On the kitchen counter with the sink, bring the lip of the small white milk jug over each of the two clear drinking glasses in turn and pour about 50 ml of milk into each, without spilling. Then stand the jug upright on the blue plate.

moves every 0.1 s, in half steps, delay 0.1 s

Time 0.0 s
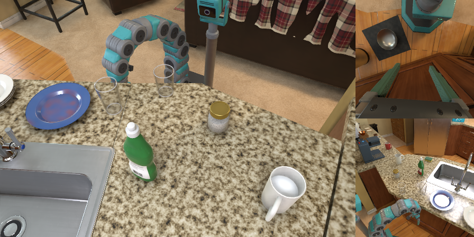C551 R433717443500600500586500449080e471646489

hold
R499496502
R499484502e500484500
R500470500e500468500
R500458500e500458500
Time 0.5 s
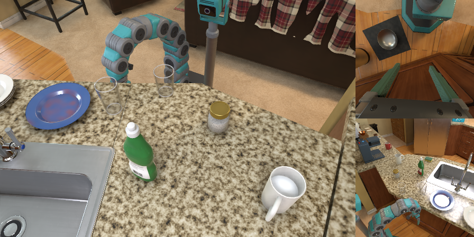C551 R433715443500600500586500449080e472644489

R499448502e500456500
R499450502e500458500
R499458502e500460500
R499460502e500460500
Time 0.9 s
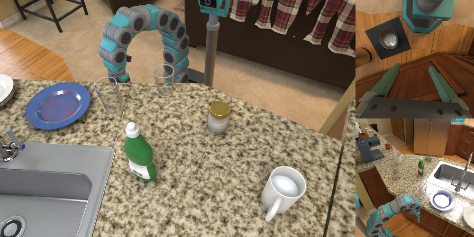C551 R433704443500600500586500449080e471635489

R500460500e500460500
R500460500e500460500
R499460502e500460500
R499462502e500460500
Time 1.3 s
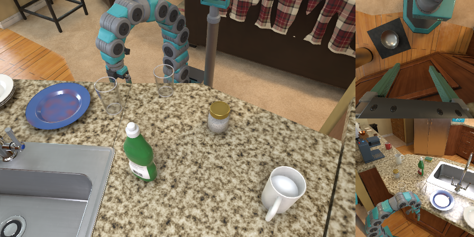C551 R433695443500600500586500449080e471626489

R499472502e500462500
R499486502e500476500
hold
hold
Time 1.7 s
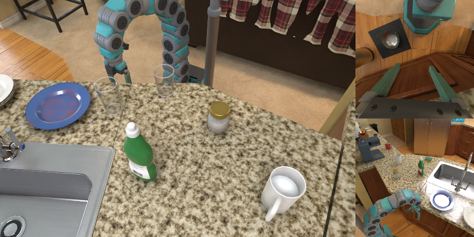C551 R433690443500600500586500449080e471618489

hold
hold
R499490502496494505500
R499478502491488509500
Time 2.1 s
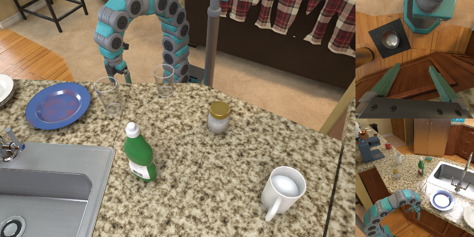C551 R433690443500600500587500450080e472618489

R502462505484476515500
R505450504478466523500
R508440502475460530500
R510438498474458532500
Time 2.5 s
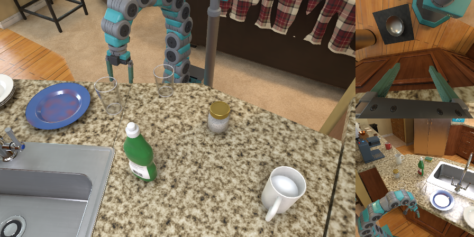C551 R434679444485597482596510473080e481616504

R509436491473458534500
R512436484475458535500
R514434480477458535500
R512434475476460537500
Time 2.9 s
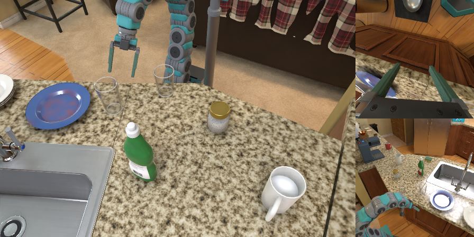C551 R437665440470585456594533500080e488618522

R514434471477460540500
R515432467478462543500
R518428462476464542500
R520426454478464543500
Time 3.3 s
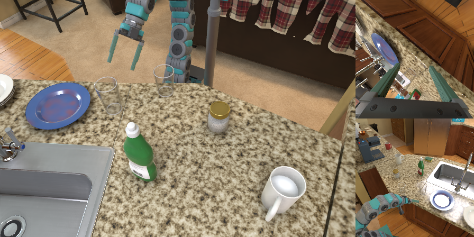C551 R441649433463564433576563518080e490621534

R523426447479464545500
R529426443480466548500
R534426438480466548500
R540426435480466546500
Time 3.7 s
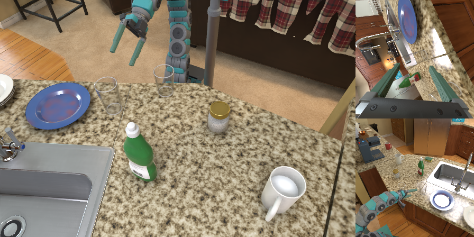C551 R447635423463543417547585523080e489623536

R550432431482468547500
R563440428485468550500
R575448425487466551500
R583458422489464550500
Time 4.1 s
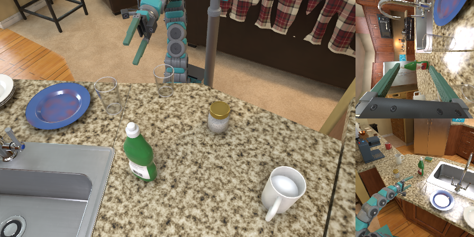C551 R462619405476519405501598519080e485622530

R595472421492464549500
R604484421497466549500
R612494422498468550500
R615504426501468549500
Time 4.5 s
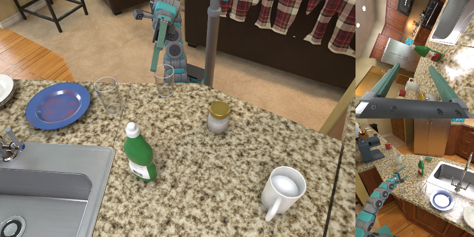C551 R482614390493511401465593513080e482621521

R615510426504472548500
R612514427504476548500
R610520426506480547500
R607522424506484547500
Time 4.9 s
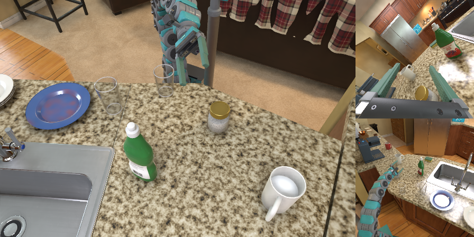C551 R508616374508515401431572505080e484619503

R606528426507488545500
R602532429507492545500
R601540431507494545500
R599546432506498543500
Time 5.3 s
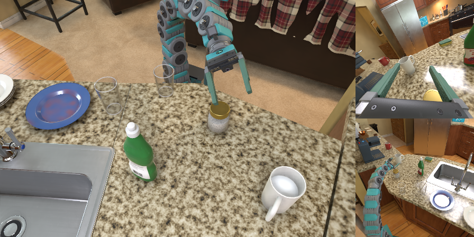C551 R535624356509527404408539502080e502619477

R592556431503500541500
R583568431501502540500
R566572431499500535500
R544572439496498527500
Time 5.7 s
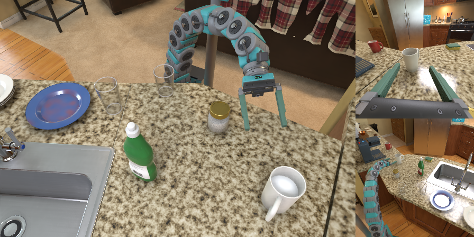C551 R552636343501530405401512503080e520624465

R521556457496500518500
R508538475498500510500
R499520488498498504500
hold
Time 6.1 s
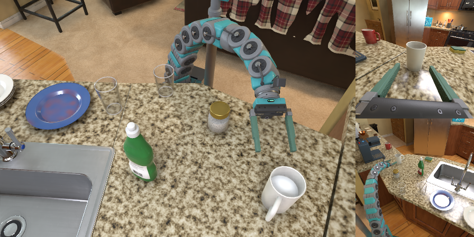C551 R557647334498528404400500502080e530632456

hold
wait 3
R499496502
R498494504
hold
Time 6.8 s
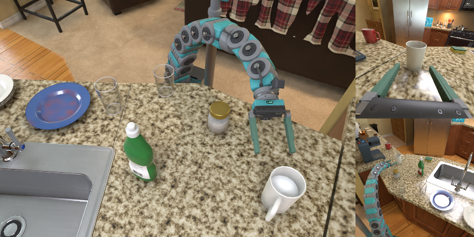C551 R557647334498528404400500502080e529632456

hold
hold
R499500493
R498502481
R496508461
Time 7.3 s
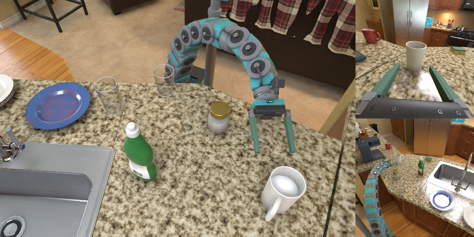C551 R557647333498528404400500502080e530632455

R495512445
R495518436
R496518434
R495516440
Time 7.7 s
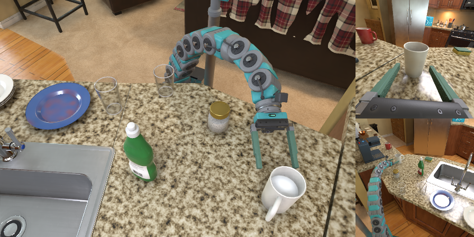C551 R557650322498529404400500502080e530637444

R495514449
R495510460
R498508466
R501506470
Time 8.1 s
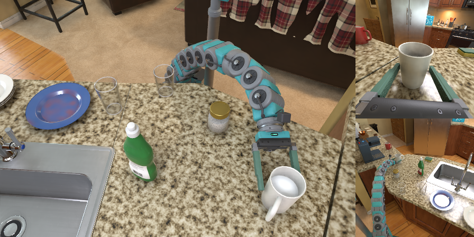C551 R556653310498529404400500502080e532643432

R500506476
R500504482
R499500488
R498498495
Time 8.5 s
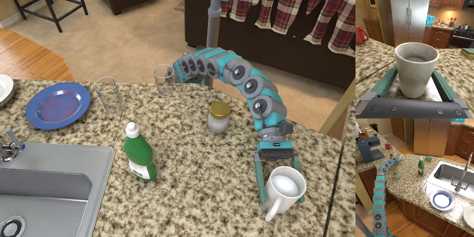C551 R556655303498528404400500502080e533648426

R500498500
R499498502498502499460
R499496502498502499460
R498496504500500500460
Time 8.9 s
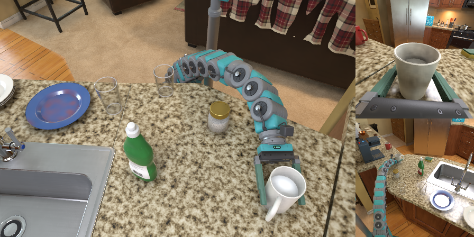C551 R556656302498528404400500502080e534649425

hold
R501498503500500500460
R501498503500500500490
R501498503500500500490
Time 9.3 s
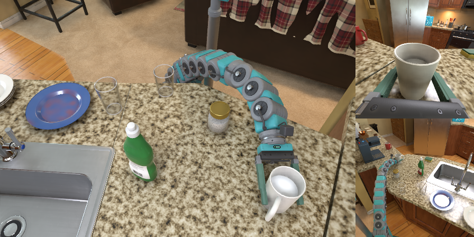C551 R556656303498528404400500502073e534649425

R501498503500500500490
hold
hold
hold
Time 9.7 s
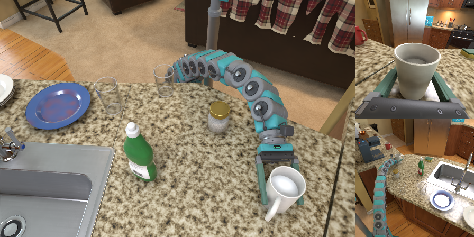C551 R556656303498528404400500503073e534649425

hold
hold
R500490504
R500480504
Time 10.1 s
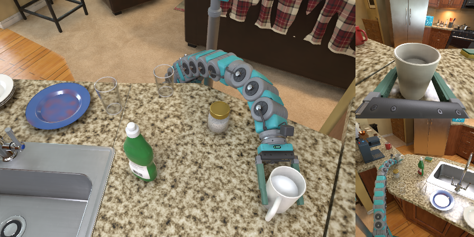C551 R556656303498528404400500502073e534649425

R496462509
R494450513
R495452515
R499468511
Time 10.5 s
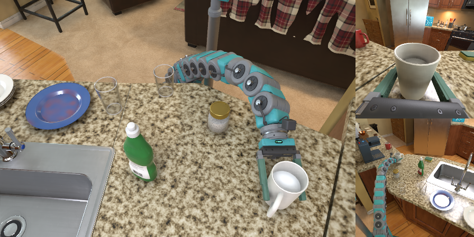C551 R556649304498528404400500502073e534648425

R499480506
hold
hold
hold
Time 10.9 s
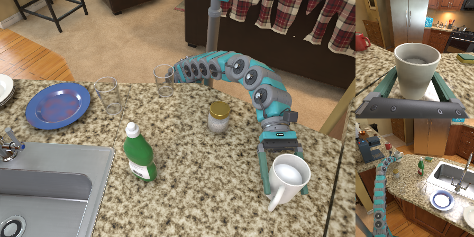C551 R556645305498528404400500502073e535647425

R496492509
R492488516
R485478531
R479470545
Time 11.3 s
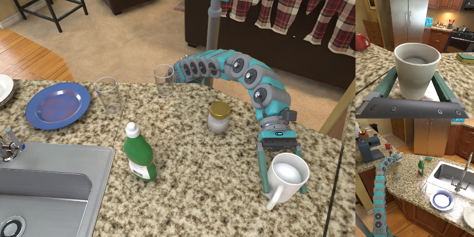C551 R555645306498528404400500502073e534646427

R470462559501500498500
R466456568502500496500
R461454577503500495500
R459452582502500492500
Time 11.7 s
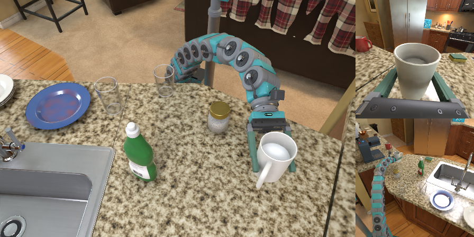C551 R548636320498527404400502502073e524632445

R460450585500500491500
R462452586502502490500
R461454588502502487500
R461466588502500486500e449470575
